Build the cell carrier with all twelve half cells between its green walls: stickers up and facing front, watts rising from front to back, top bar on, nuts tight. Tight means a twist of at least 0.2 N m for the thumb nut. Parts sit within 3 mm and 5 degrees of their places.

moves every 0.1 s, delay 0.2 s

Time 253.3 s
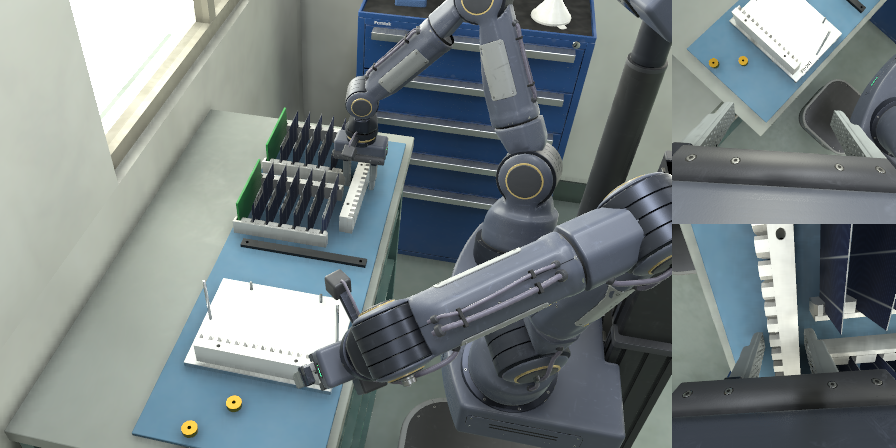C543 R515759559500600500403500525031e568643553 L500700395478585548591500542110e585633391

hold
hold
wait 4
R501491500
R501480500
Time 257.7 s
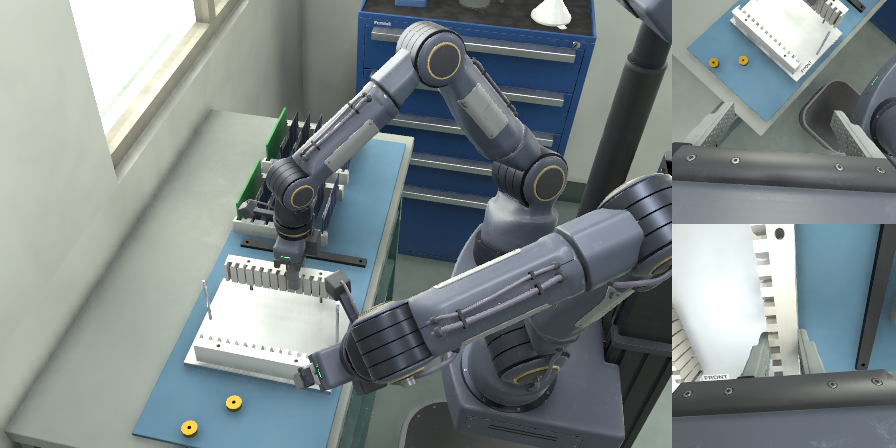C543 R482748476500600500523500597028e539647510 L500700394478585549591500542110e585633391

R501511501
R501512501
R501512501
R501507501
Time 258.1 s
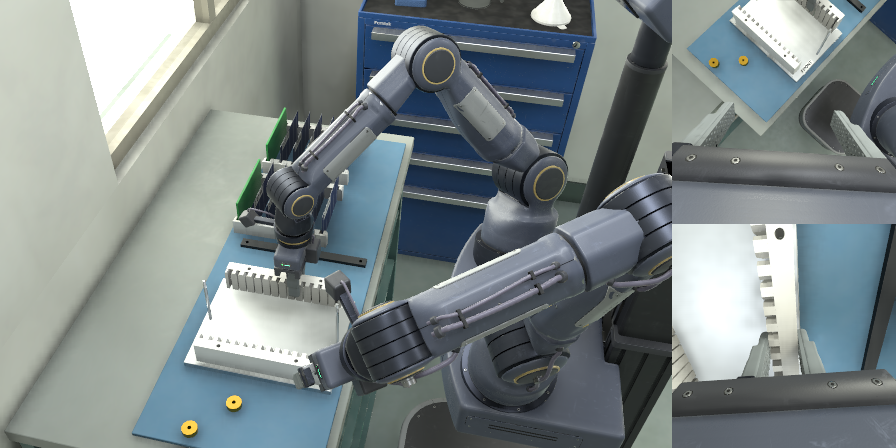C543 R482754476500600500523500597028e537650509 L500700394478585549591500542110e585633391

hold
hold
R501501501500500500518
hold
hold
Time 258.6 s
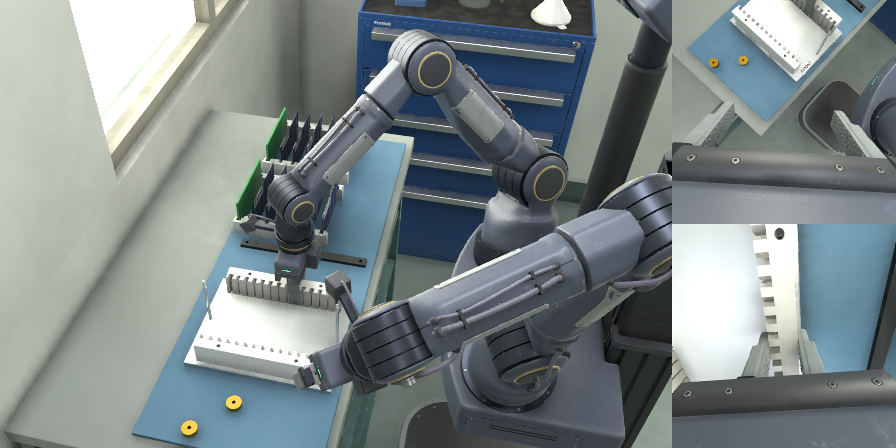C543 R482756476500600500523500597028e536650508 L500700394478585549591500542110e585633391

hold
R502499501
hold
hold
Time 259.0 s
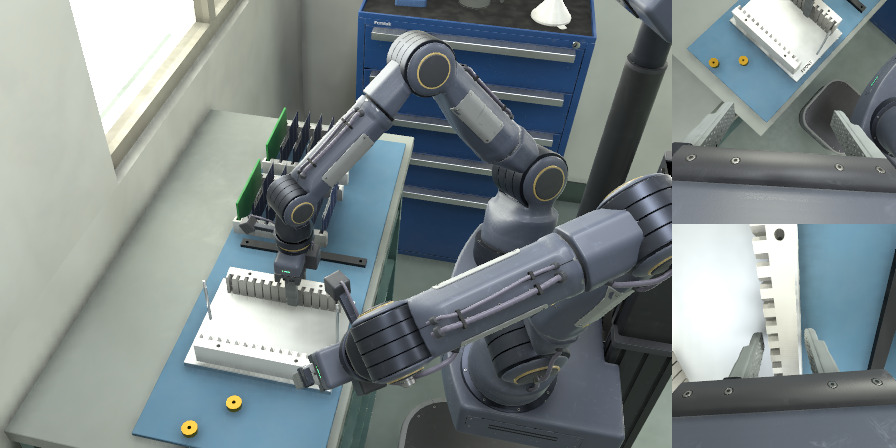C543 R482756476500600500523500597046e536651508 L500700394478585549591500542110e585633391

hold
R501491501
R501481501
R501467501
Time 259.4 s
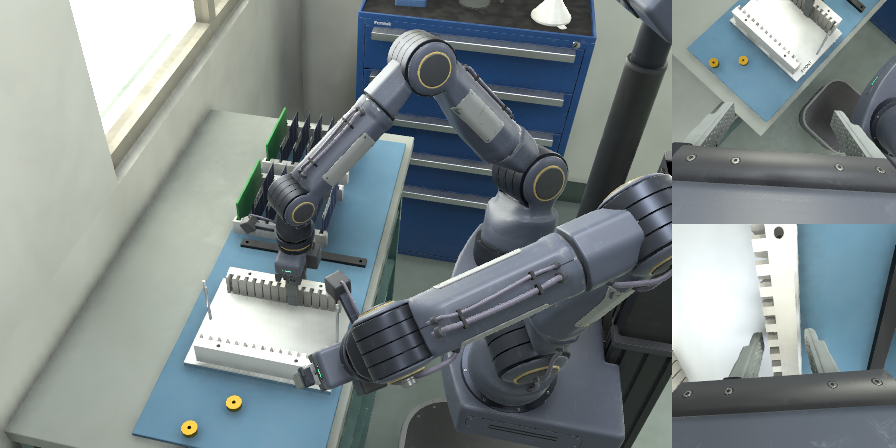C543 R482755476500600500523500597046e537650509 L500700394478585549591500542110e585633391

R500460505500498500474
R495467516500491500500
R491481528500484500500
R487493537500478500500
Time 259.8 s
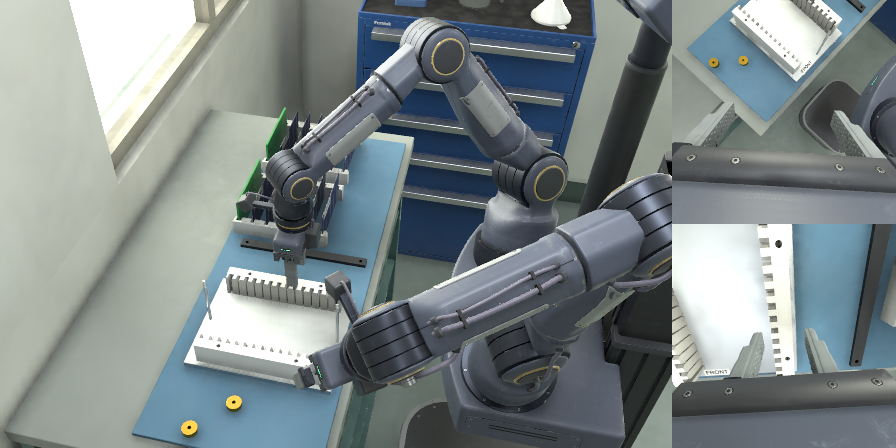C543 R481740479500600500517500598046e542645513 L500700394478585549591500542110e585633391

R486497542500475500500
R486499543500475500500
R486499542500475501500
R486500542500475501500
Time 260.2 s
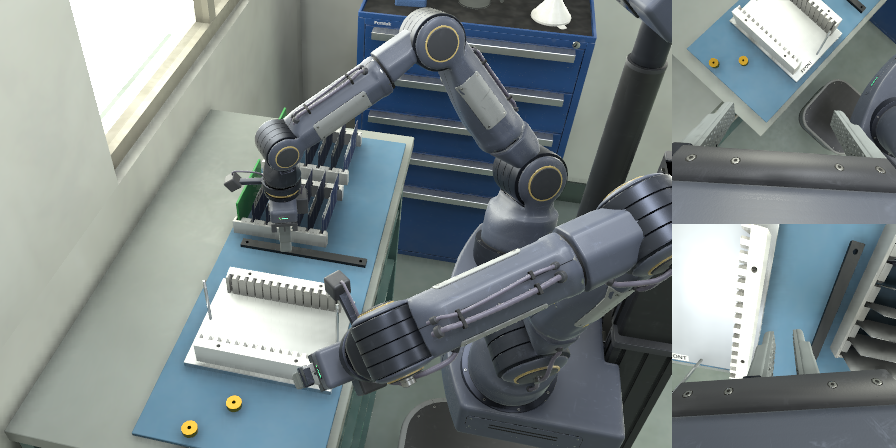C543 R475739496500600500483500598020e541647524 L500700394478585549591500542110e585633391

R485500543501474500500
R486500542501475500500
R486499542500475500500
R486499543500475500500
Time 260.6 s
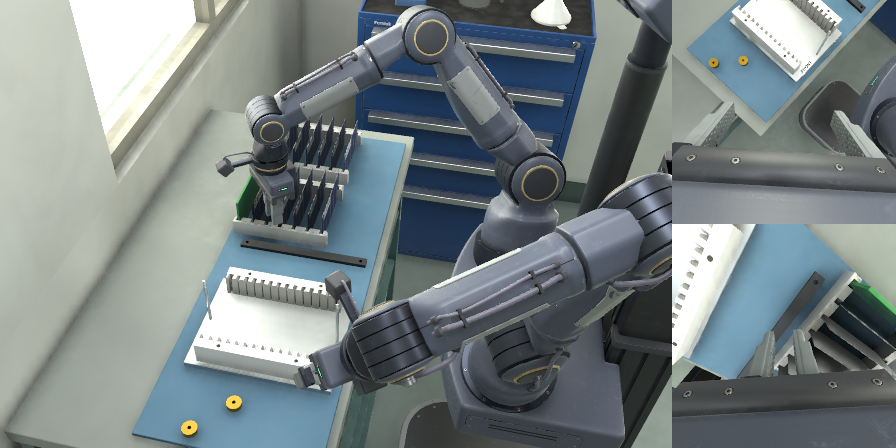C543 R469739515500600500447500585020e539651533 L500700394478585549591500542110e585633391

R485499543500474500500
R486500542500474501500
R486500542500475501500
R486499542500475500500
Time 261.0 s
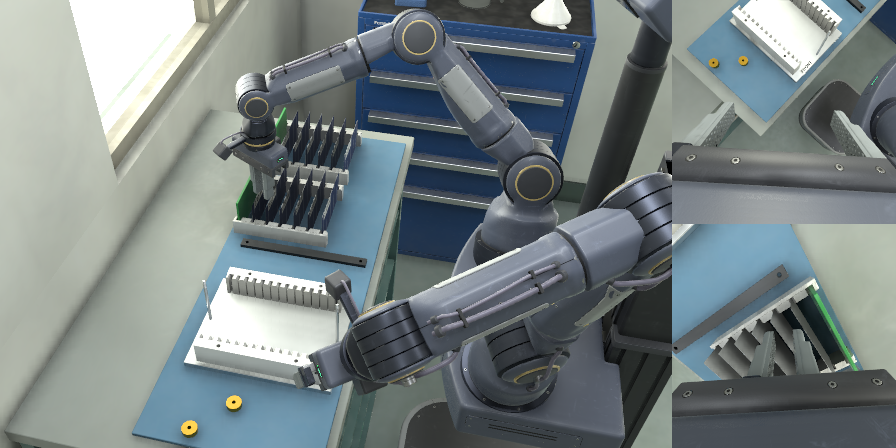C543 R462739533500600500419500559020e537657542 L500700394478585549591500542110e585633391

R486500539501476500500
R489502531501481500500
R494502519500488501500
R498501509500494501500
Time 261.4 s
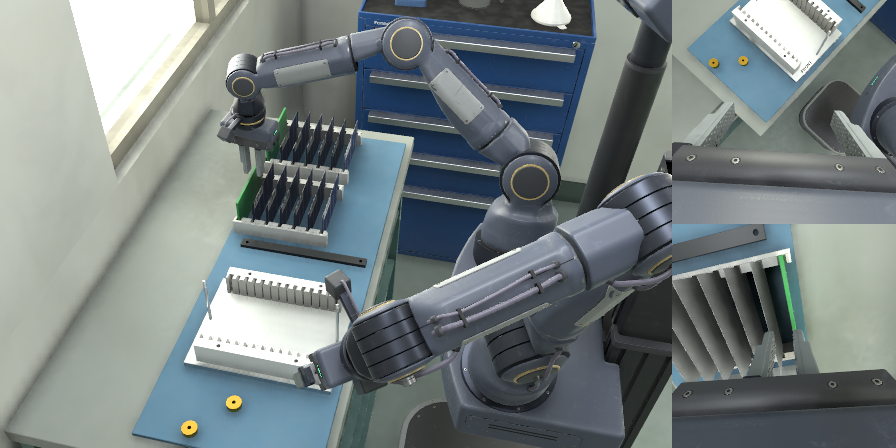C543 R456739550500600500404500529020e533665548 L500700395478585548591500542110e585633391

R500500503
hold
hold
hold
hold
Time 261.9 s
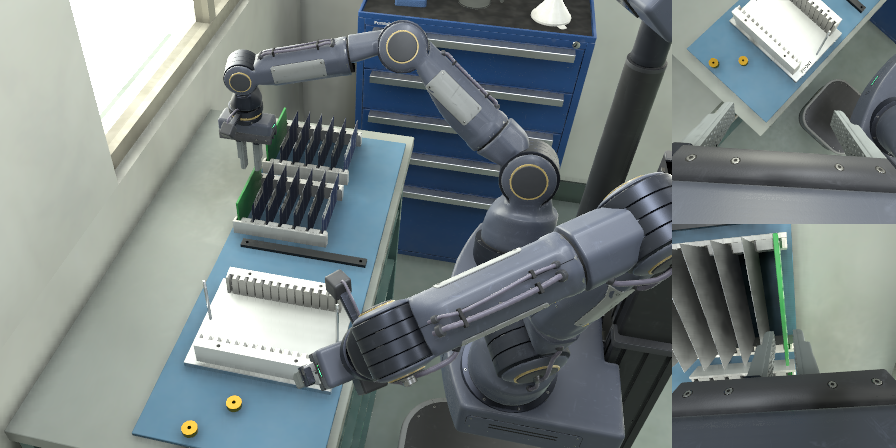C543 R456740552500600500403500524020e533666549 L500700394478585548591500542110e585633391

R501499499
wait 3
R501503500
R501508500
R501515500
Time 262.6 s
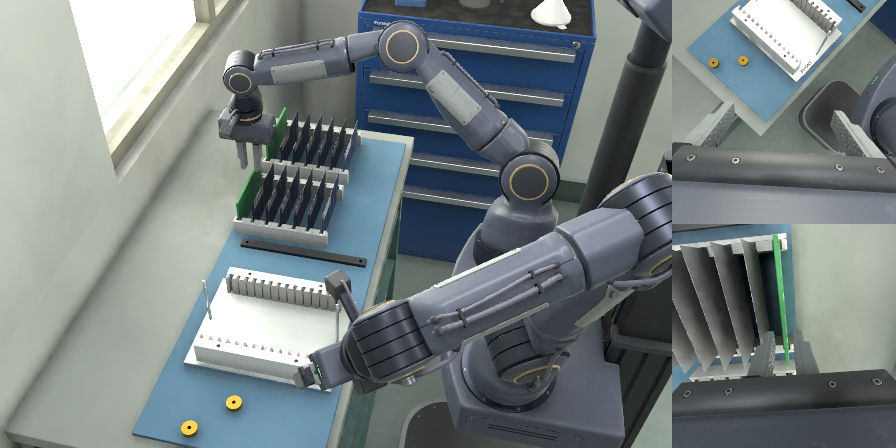C543 R455740552500600500403500524020e533666549 L500700394478585548591500542110e585633391

R501519500
R501516500
R501510501
hold
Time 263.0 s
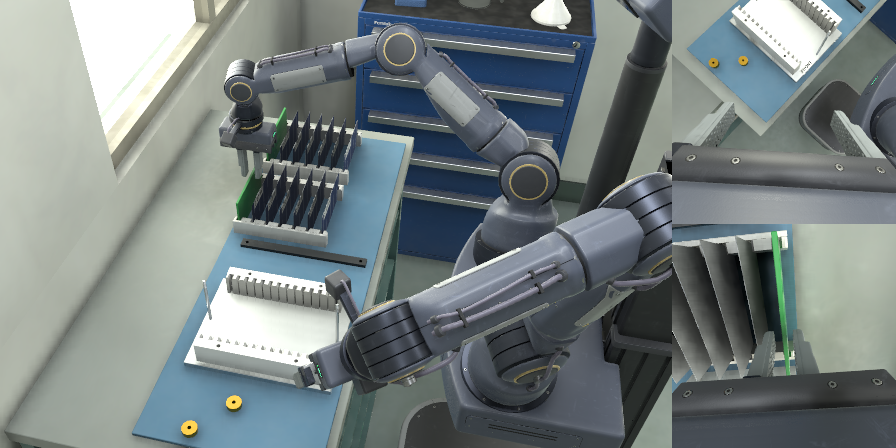C543 R455747552500600500403500524020e531668550 L500700394478585548591500542110e585633391

R501501500
hold
R501499500500500500480
R501499500
hold
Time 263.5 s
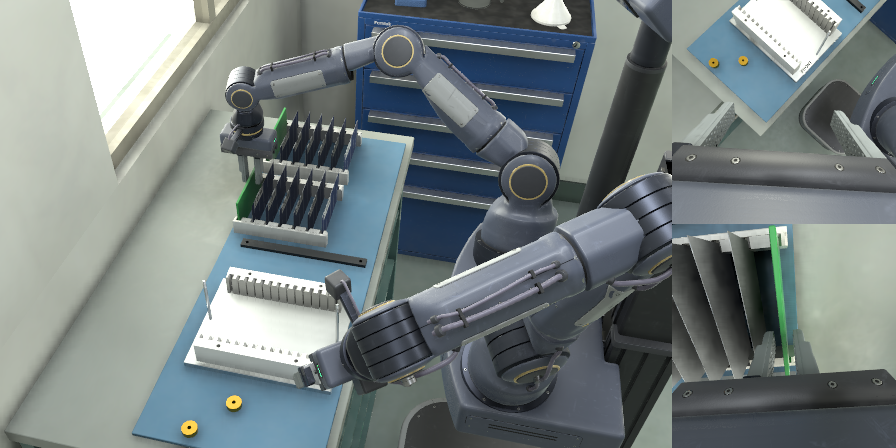C543 R456749552500600500403500524020e531669550 L500700394478585548591500542110e585633391

hold
hold
hold
hold
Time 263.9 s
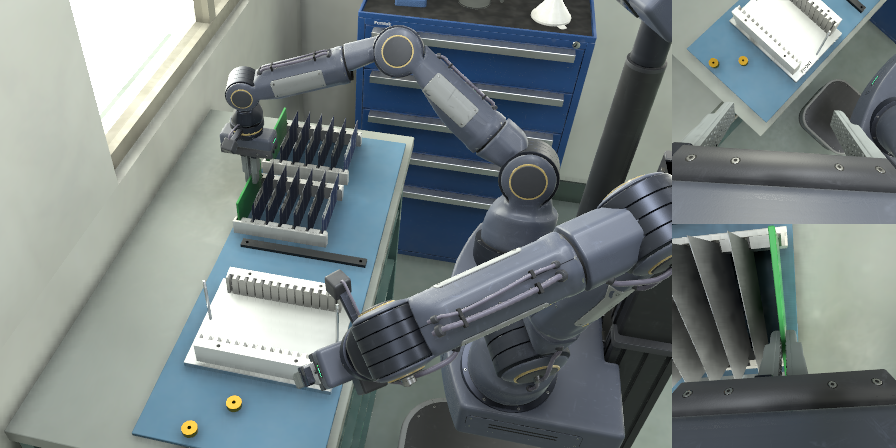C543 R456749552500600500403500524004e531669550 L500700394478585548591500542110e585633391

hold
R501491500
R501480500
R501463499
R503451497
R507448488
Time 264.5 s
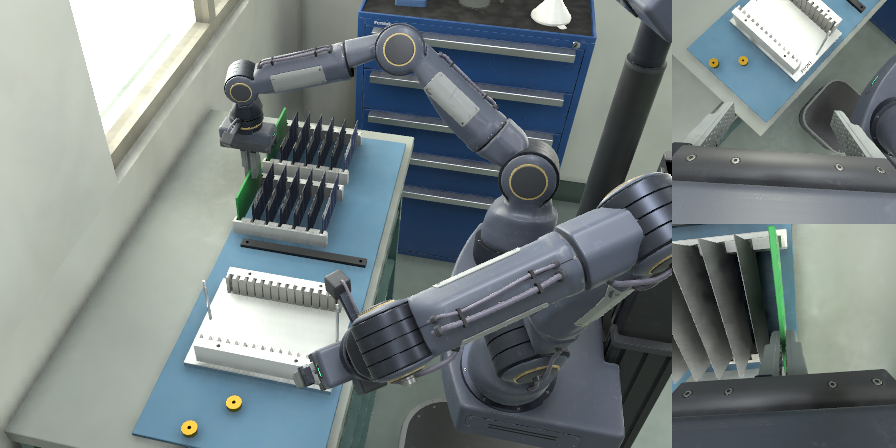C543 R455741552500600500403500524004e533666549 L500700395478585548591500542110e585633391

R512456476
R518470463499500500500
R523485454
R525494450498500500500
